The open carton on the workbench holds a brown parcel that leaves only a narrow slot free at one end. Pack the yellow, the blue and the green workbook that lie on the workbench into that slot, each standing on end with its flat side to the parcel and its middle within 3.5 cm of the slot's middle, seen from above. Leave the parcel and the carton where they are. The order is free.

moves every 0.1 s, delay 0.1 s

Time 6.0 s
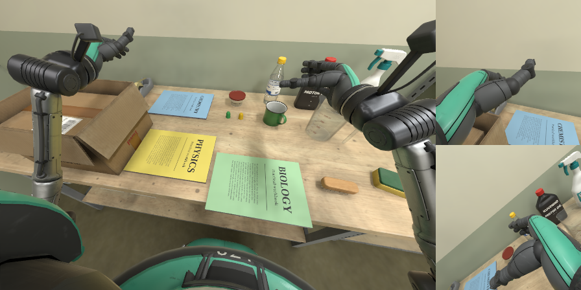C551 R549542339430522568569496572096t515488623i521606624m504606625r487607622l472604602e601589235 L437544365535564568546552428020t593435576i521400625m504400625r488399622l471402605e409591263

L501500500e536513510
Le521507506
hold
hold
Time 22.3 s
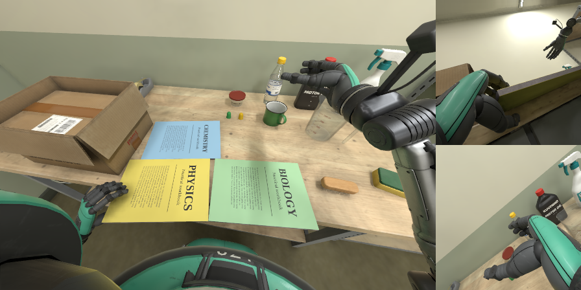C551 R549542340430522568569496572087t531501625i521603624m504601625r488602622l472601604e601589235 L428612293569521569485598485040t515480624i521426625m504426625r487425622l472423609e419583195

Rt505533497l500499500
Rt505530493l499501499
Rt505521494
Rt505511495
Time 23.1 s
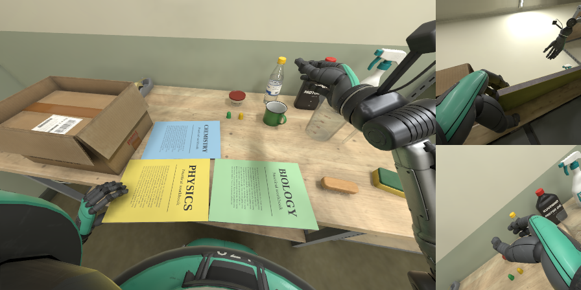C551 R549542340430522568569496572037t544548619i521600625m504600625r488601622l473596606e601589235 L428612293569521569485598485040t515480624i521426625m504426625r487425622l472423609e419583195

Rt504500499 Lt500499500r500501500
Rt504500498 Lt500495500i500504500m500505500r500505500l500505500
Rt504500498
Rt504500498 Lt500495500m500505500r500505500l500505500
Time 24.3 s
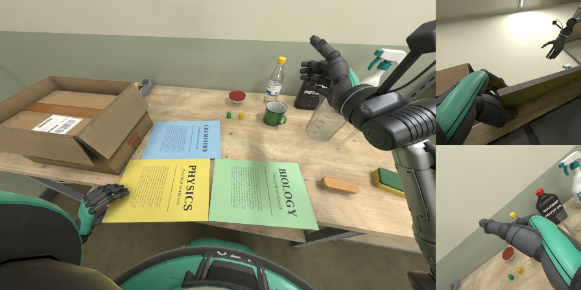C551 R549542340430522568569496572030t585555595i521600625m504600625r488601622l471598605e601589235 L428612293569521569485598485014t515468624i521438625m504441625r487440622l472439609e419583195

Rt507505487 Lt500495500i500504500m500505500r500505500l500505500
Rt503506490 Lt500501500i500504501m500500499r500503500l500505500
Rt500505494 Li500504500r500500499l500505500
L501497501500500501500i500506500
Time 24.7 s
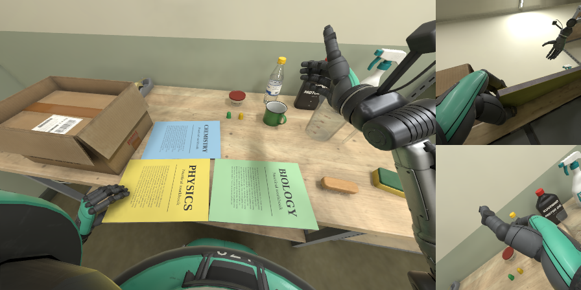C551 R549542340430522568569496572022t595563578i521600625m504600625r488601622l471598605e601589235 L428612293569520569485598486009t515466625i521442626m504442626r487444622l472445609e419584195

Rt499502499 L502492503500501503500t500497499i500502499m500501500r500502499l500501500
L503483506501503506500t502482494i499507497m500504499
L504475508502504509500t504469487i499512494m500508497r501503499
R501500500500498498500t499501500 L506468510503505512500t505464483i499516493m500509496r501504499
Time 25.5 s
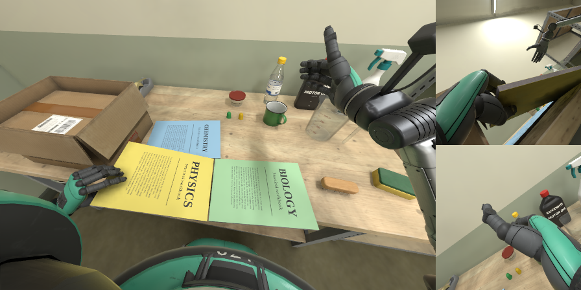C551 R550542339427526563563489577019t593566576i521600625m504600625r488601622l471598605e604587234 L432592298569534564459591496004t517463624i526445625m504445624r488446621l472447609e411576193

R504502499503486488500 L508461507505505515500t501467483m500507497r501503499e494499504
R504503498503486488500t500499500 L508462506505505515500e492498505
R505504497503487488500 L508463504505504515500e493501508
R505505495504487487500 L507463503506504515500e492500509
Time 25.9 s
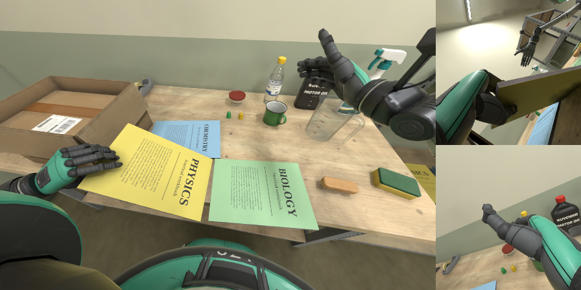C551 R551544338422538549543477587019t592567576i521600625m504600625r488600622l471598605e615576230 L435577301565546561439579505003t517463624i524445625m504445625r488445621l472447609e406574195

R505508494504487487500 L507464502506504516500e486496510
R507509493503487488500 L507465501506505516500t501468484i496518491r500505498e481491512
R508512491503487488500 L506468501506505516500e484498517
R509513490504487488500 L505470501506504516500e486501521
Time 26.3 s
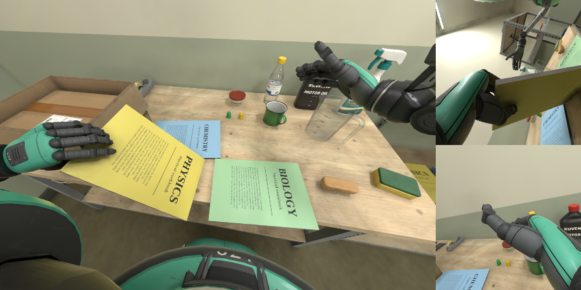C551 R553549335421550536521466592019t592566576i521600625m504600625r488600622l471598605e624561225 L438563302557555561423562516003t518463624i528445625m504445625r488446621l472447609e400572199

R510516488504488487500 L504473501505504517500i491518491m500507496r501505498
R511518486504488487500 L503476502505505517500
R511520484504488487500 L501478502505505516500
R512522483504487488500 L500480503505505515500
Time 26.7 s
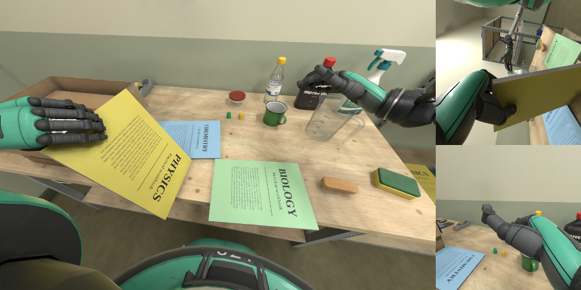C551 R558556330426563526498459591019t592566576i521600625m504600625r488600622l471598605e627553220 L439553303546563562412539526003t516462624i521444625m504445625r488446621l472447609e392570208

R514524482504487488500 L499480504504505513500t502469485i499518492m501508496r501505498
R516526481504487488500 L497475509503503510500
R516527480504487487500 L494467514503502507500
R517528479504487487500 L492460518502501504500
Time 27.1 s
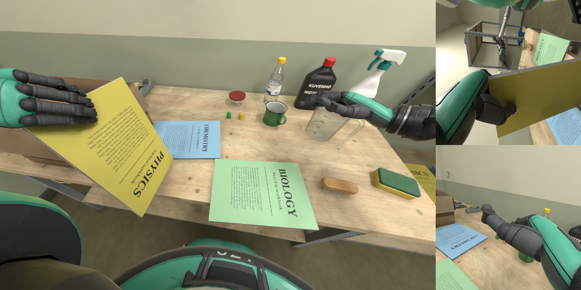C551 R564567322434573518474456586019t592566576i521600625m504600625r488600622l471598605e624561214 L438544305538568563408521532003t516462623i516444625m504445625r488446621l472447609e384563218

R517529479503486487500e495509490 L490455521502500502500
R518530478503486487500e496506490 L489454522501500502500
R518530478504486487500e496505491 L488454522501500503500t500471486i504520492m501509495r500504498
R518530478504486487500 L487455522502500503500
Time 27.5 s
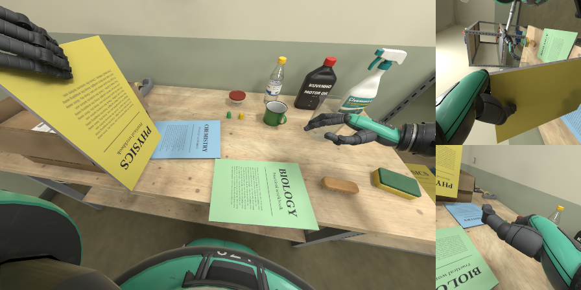C551 R572579312446584511450458576019t592566576i521600625m504600625r488600622l471598605e621565209 L434525314535569563407516534002t516461623i516443625m504445625r488447621l472447609e376551234

R517530477504486487500 L487456521502500502500
R517530477503486488500 L486457520501500503500
R517530478503486488500 L485457519501500503500
R517530478504486488500 L484458520502500504500t499472486i503521490
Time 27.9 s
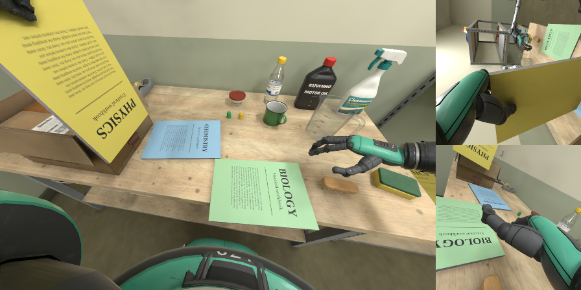C551 R579592303459591507430464562019t592566576i521600625m504600625r488600622l471598605e619568205 L428507323533570564407512535002t516461623i516443626m505445625r488448621l472447609e374537249

R517529478504486488500 L483459520502501504500
R514525480503488489500 L482466520502501505500
R511520484502490491500e500496494 L479476521502500506500t496470485i497518491
R507512490501494495500e501496497 L481487519502500505500i496516493m499508496r501506497
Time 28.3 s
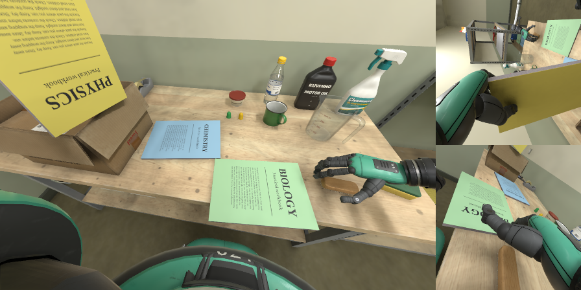C551 R586603294473596506415473545019t592566576i521600625m504600625r488600622l471598605e617569201 L420492332529570565407505536003t518463624i524445625m505445624r488445622l472447609e377522260

R503505496500497498500 L485496514502500504500
R501501499 L491501508
hold
hold
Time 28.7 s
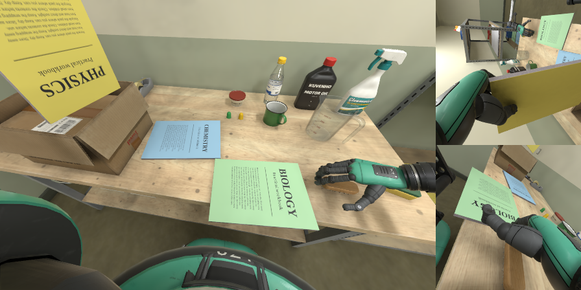C551 R588606293476597506412476542019t592566576i521600625m504600625r488600622l471598605e617568200 L415491337526571566407501537003t517463624i523445625m504445624r488446621l472447609e380517264

L500499498
hold
hold
L499501500503497499500t495470485i496517492m501509495
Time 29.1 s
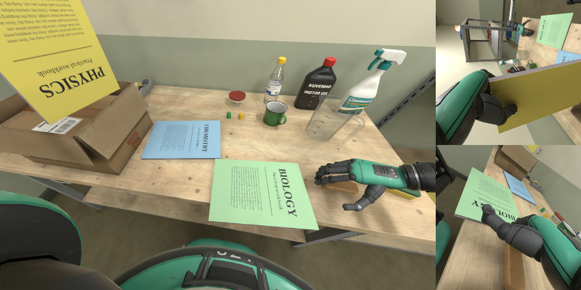C551 R588606293476597505412476542019t592566576i521600625m504600625r488600622l471598605e617568200 L415491337526571566407500536003t517463624i523445625m504445624r488446621l472447609e380517264

L498504500506494499500
L497512499507493498500
L497519498507494498500
L497527499i502519492r500503498
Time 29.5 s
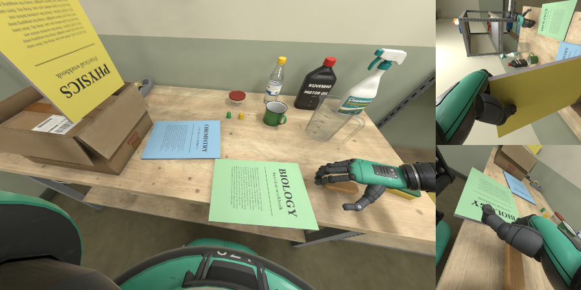C551 R588606293476597505412476542019t592566576i521600625m504600625r488600622l471598605e617568200 L414494338522565573404500529003t516462624i518444625m504445624r488448620l472447609e378522261

R500501500 L499532499502499499500
R500505500 L500538499
R500510500 L499541502t505468484m501507497r500502499
R500513499 L498537500500500499500e497518481
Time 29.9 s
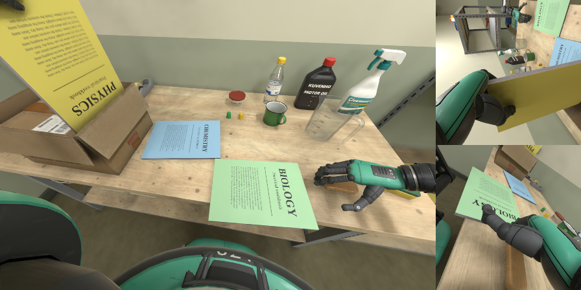C551 R588607293476597506412476542019t592566576i521600625m504600625r488600622l471598605e617568201 L413509338521563575404500527003t514463624i522445625m504445624r487445621l472447609e375532253

R500514499500499500500 L498536499e498515479
R500513499 L498537498500500498500e499515479
R500510499 L497536499500500497500e501518484
R500507499 L497537500e501515483
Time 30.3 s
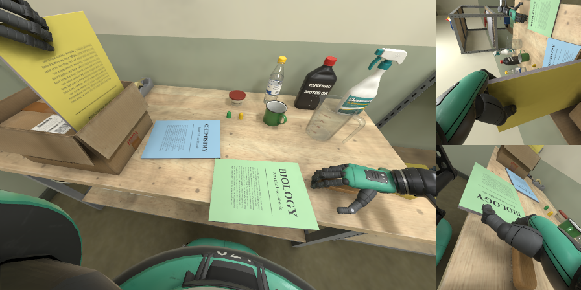C551 R587612292475597505412476541019t592566576i521600625m504600625r488600622l471598605e617569201 L412525338522563575404502526003t516462624i522444626m505444625r487445621l472447609e374539245

R500505500 L497535500500501498500e502513485
L497532499499500498500e502512488
R500503500500500499500m500498501 L498522499e501506489
L498519500t502469484r501505498e501505493
